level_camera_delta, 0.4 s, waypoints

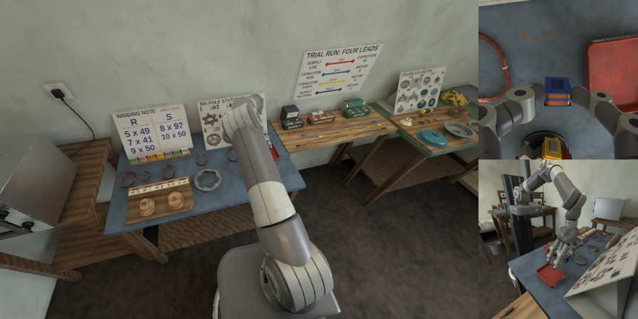R 84 782 774, 6 100 1, 99 -6 8, 23, tips 0 -25 175, 30 99 175, 0 22 177, -30 99 174. Base. Camera 870, 0 77 64, 100 0 0

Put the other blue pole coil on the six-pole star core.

R484502470498479499485t500522491i500498501m500467485r500496502
